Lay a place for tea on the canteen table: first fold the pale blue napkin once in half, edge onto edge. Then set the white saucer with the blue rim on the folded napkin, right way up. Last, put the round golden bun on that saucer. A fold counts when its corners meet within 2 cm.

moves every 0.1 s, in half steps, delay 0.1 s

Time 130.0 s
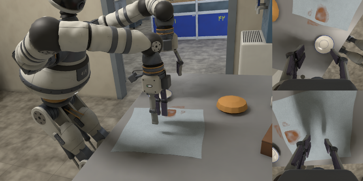C525 R505599411501600500451500413033e442523392 L520584463499600500400499500079e509527529

R489502444500576500500 L483516403498530498460e459532404
R489502446500576500500 L486528419498526498460e460534420
R491502446500574500500 L489540435496520498482e467534436
R491500450500570500500 L492546454498512498500e474532457
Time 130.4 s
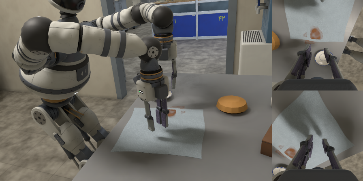C525 R503599401501600500414501448030e439523390 L516587444498600500402498520039e501532509

R492502454500566500500 L494550470498506498500
R492504458498558502500e492504494 L497548484
R494502462498552502500 L500540494
R494502466500546500500 L500524498
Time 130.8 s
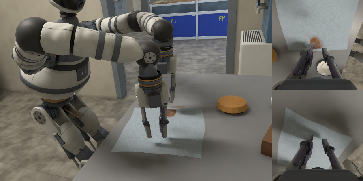C525 R501600391500600500400500495030e436523389 L515597437499600500403499526030e497539502

R494500470500540500500
R495500476500534500500
R497500482498526500500
R499500490498516500500
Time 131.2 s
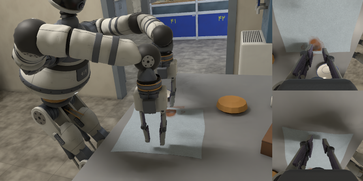C525 R500600385500600500402500521030e436523388 L515599437499600499403500526029e498539503

R500500496
R500500500500500500500
hold
R500500500
R500508500 L500508500
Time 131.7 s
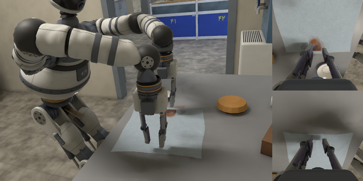C525 R500600384500600500403500525030e436523388 L515599437499600499403500526029e498539503

R500522498 L502524500
R500532498 L502536498
R500532498 L500536498
R500526500 L500528498
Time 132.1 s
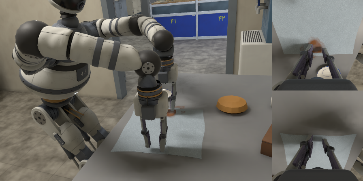C525 R500604384500600500403500525030e436524388 L515604437499600499403499526030e498541502

R500518500 L500522500
R500512500e498512494 L500516500500498500500
R500506500e496510494
Re498508496
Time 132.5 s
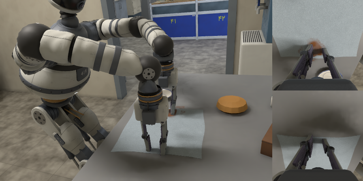C525 R500607384500600500403500525030e437526387 L515607437500600499403500525030e497543502

hold
L500506500
R500506500500500500490 L500506500500500502490
R500508500500500500490 L500506500500500502490
R500508500500500500490 L500506500500500502490
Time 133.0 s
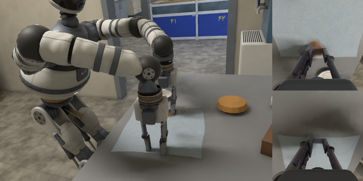C525 R500607384500600500403500525030e437527387 L515607437500600499403500525030e498543502

hold
R500508500500500500490 L500506500498500500490
R500506498500500500490 L500506500498500500490
R500506498500500500490 L500504500500500502494
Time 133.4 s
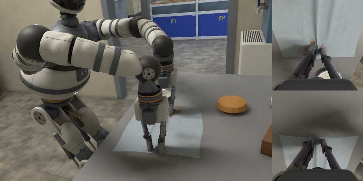C525 R500607384500600499403501525019e437527387 L515607437500600499403501526010e498543503

R500506498500500500493 L500504500500500502495
R500506500500500500495
R500506500500498500495
R500506500500498500495
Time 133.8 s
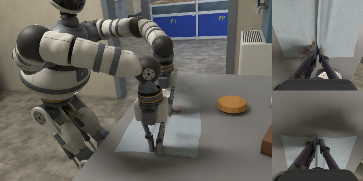C525 R500607384501600499403501526011e437527387 L515607437500600499403500526005e498543502

hold
hold
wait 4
L498506498
hold
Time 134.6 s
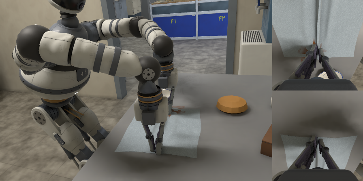C525 R500607384501600499403501525007e437527387 L515607437500600499403500526005e498543502

hold
R500506500 L500506500
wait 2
R502486498500500494500 L502484500498500494500
R504462498497500486500 L504460500495498488500
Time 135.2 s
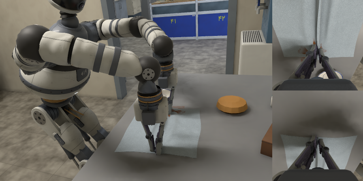C525 R500607384501600499403502525007e436526387 L515607437501600499403501526005e498543503

R506432498495500478500 L506432500493498480500
R506416500493500474500 L506416500493500476500e505444520
R512410495493500472500 L514410497493500472500
R520410495493500472500 L522410495492500470500
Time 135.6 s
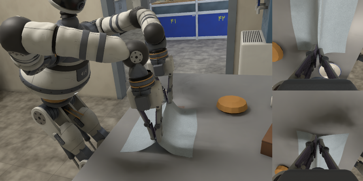C525 R502592384518598495405519524007e426519385 L517592437517598494405518525005e499532507

R528410493492500470500e460482494 L528410493492500468500
R530416492490500470500e463496490 L530416492492500470500
R518442493490500470500e457514480 L518442495492500470500
R502476498493500472500e451528475 L500476500493500472500
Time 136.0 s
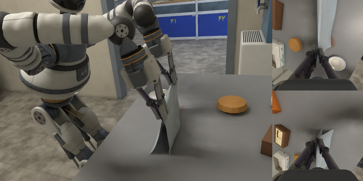C525 R507577383535593490410536523007e420517384 L521577435534594489409535523005e497523509

R476520507495500480500e442548469 L474520507493500478500e505486514
R457552512497500488500e442564467 L457550512497498488500e506504508
R443568517e440574469 L443568517
R437566517500500498500e443570477 L437566517
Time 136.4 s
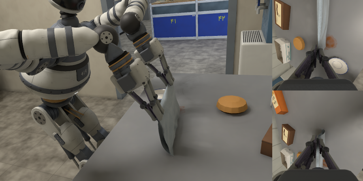C525 R500583384546588487415548521007e407528377 L515583437546587486415548521005e497520511

R435566519e445558485 L435566517
R439560517 L439560517
R445556515 L445556515
R451552515 L451550515
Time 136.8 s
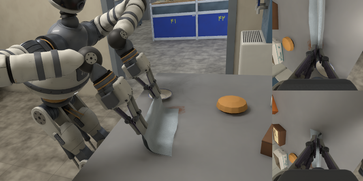C525 R488595388547587487415549521007e397538375 L503595440546588486415548521005e497522508

R457544512 L457542512
R462536510 L462534510
R470528508 L470526508
R478522507 L476520507
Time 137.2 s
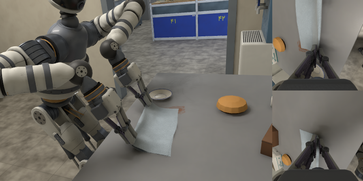C525 R481602389547587487415548521007e391543375 L496602442546588487415548521005e495523506

R486512505 L486512505
L494506502e504506502
Le504506502
hold
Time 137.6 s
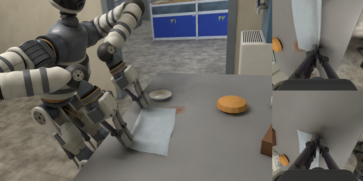C525 R479604390546588487415548521007e389545375 L493604443546588487415547521005e495524505

hold
hold
R500498500500500500540 L500496500498500500540
R500494500500500500540 L500492500498500500540
R500488500500500500540 L500486500500500500540
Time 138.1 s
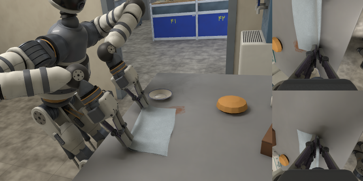C525 R479603390546588487415548522007e389545375 L493603443546588486415548521005e495524506

R500482500500500500540 L500484500500500500540
R500478500500500500540 L500478500500500500540
R500472500500500500540 L500472502500500500540
R500458498500500500540 L502456504500500500540
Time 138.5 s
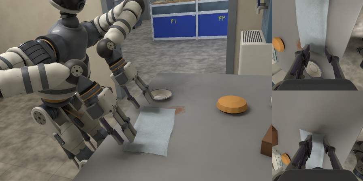C525 R479600390546588487415548522045e388544376 L493600443546588486415548521054e495523506

R498442494500498500540 L504442508500498500540e503474522
R495436484494488500540 L509438520492490504534
R491442474486474503540 L516442535483476511500
R490458470476456505540 L523458551471462516500
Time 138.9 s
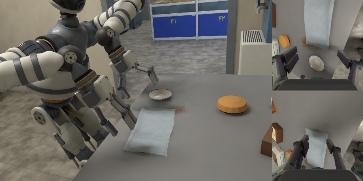C525 R478588388547587488414549513079e386544376 L495587447544588484412546513120e497516514

R490472470470442508540 L527476561463450520500e543490590
R490482468468434508533 L530490569459446524500e547504602
R488486465466432508500 L532496572459444524500e544510608
R486488463466434506500 L530500569463448524500e533514602
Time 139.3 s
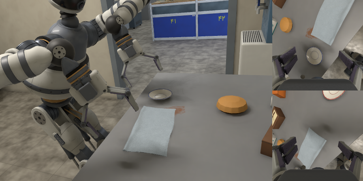C525 R476583382548587490414544473120e383545377 L499584457539589476409534477120e503515528

R486490459466434506500 L527504561465452522500e525518595
R486490459466434506500 L524508547469456520500e520522579
R486492461466436508500 L522512537473462515500
R486494465468440508500 L517522527481474511500
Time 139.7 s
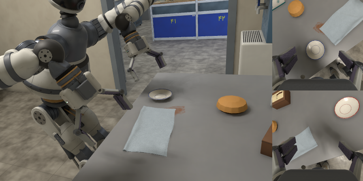C525 R473581375549587493436531430120e380549378 L504584468536587466418512444120e508518547

R488494467470444506500 L517532523490484507500
R488494469474450505500 L515538513496492504500
R488494471476456505500 L512538503
R491494474480462505500 L506524498500500500500
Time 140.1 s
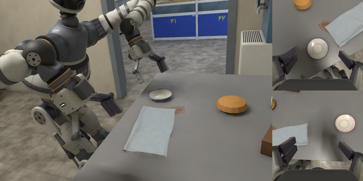C525 R470580368548587495469512406120e378550378 L508591472536586464424504435120e511524553

R493494480482466503500 L502510498
R495496482484472503500
R495498486488478503500
R498498492
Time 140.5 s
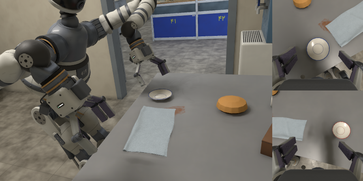C525 R469579364548588495487502401120e378550378 L508593472536586464424505435120e511524553

R498500496498496500500
hold
R500500500
hold
L504508498
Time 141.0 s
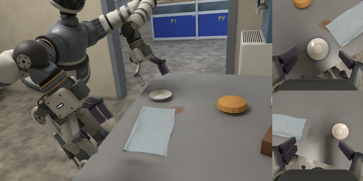C525 R469579363548588496491500400120e378550378 L508593472536586464424505435120e511524553

L508524494
L511540487
L511546485
L511544485
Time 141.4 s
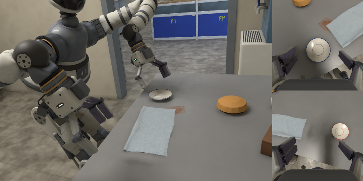C525 R469579364548588495490500400120e378550378 L510598470536586464424505435120e512528550

L511540487
L509534489
L506528492
L504518494
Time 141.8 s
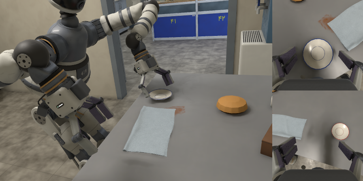C525 R469579364548588495490500400120e378550378 L512605468536586464424505435120e513531548

hold
L502502500
hold
hold
L500500500500500500470
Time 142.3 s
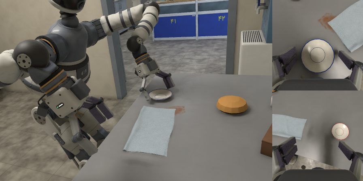C525 R469579364548588495490500400120e378550378 L512607467536586464424505435120e514533547

hold
L500500502
hold
hold
hold
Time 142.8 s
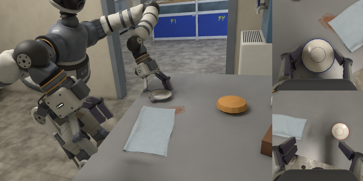C525 R469579364548588495490500400120e378550378 L512607467536586464424505435092e514533547

hold
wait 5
L500488500
L500466500
L497442486500502500500e492470500
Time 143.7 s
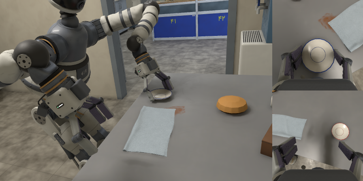C525 R469579364548588496490500400120e378550378 L512605467536586464424505435092e513531547

L492428464500506500500e489466485
L484438433500512500500
L477460405500516500500
L472482387500518500500
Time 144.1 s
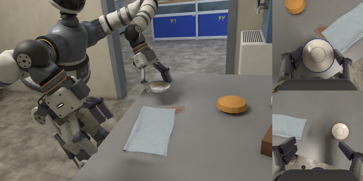C525 R469579364548588495490500400120e378550378 L510593456534586462420505440092e511525540

L472490379498520500500e479510401
L472494381498520498500e477520407
L472494387498518498500
L475496397498516498500
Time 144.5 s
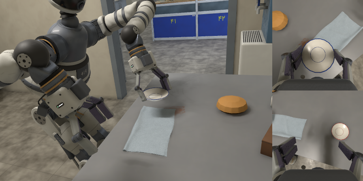C525 R469579364548588495490500400120e378550378 L505592436529587459414505450092e508527525

L477496407496516500500
L480504419496514500500
L482512431496512498500e475528449
L487522447498510498500
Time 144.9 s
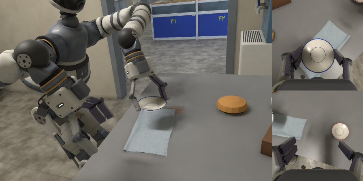C525 R469579364548588495490500400120e378550378 L501592419525586456409505458092e501530511

L492530468
L499526484
L500518496
hold
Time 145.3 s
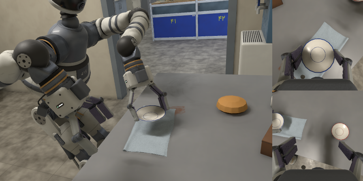C525 R469579364548588495490500400120e379550378 L500597413524586455408505461092e498535504

hold
hold
L500512500
L500524498
L500534498
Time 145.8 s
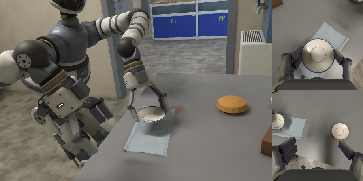C525 R469579364548588495490500400120e378550378 L500598413524586455408505461092e498536504

L500532500
L500528500
L498522500
L500518500e502516500
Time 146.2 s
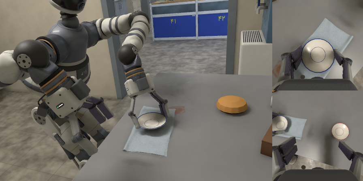C525 R469579364548588495490500400120e379550378 L500604413524586455408505461092e498539503

L500514500
hold
hold
hold
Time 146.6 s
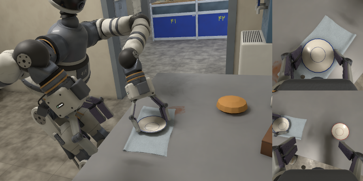C525 R469579364548588495490500400120e378550378 L500607413524586455408505461092e498541503

hold
L500502500500500500527
hold
hold
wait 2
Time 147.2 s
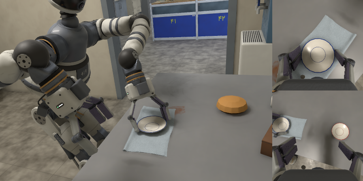C525 R469579364548588496490500400120e378550378 L500607413524586455408505461117e498541503

hold
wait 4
R512500507 L498486504
R533502522500500498500 L493460512
R556502541500500496500 L489430521
